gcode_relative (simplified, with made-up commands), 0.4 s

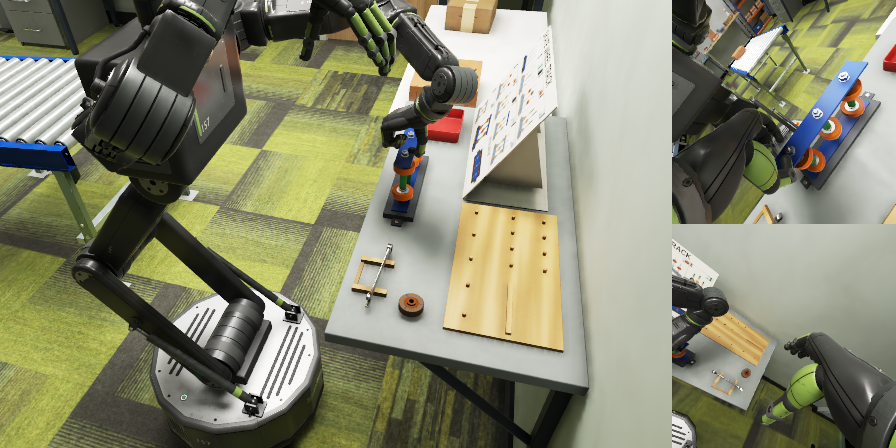R 405 -136 1281, 0 0 -100, 100 0 0, 96, tips 15 -12 123, 21 106 124, 4 106 125, -13 107 122, -28 104 102. L 455 128 954, 0 0 -100, 92 -39 0, 11, tips 17 -28 106, 17 -65 108, 6 -43 73, -10 -41 64, -22 -39 57. Base. Camera 595 -816 1599, -22 71 -67, 96 27 -3

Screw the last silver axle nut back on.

T2 G91 G1 X0.7 Y-0.4 Z8.9 A0.0 B0.0 C0.0 S11.1
T2 M100 (ring) 0.0 0.0 2.1
T2 M100 (little) -0.2 0.1 1.3
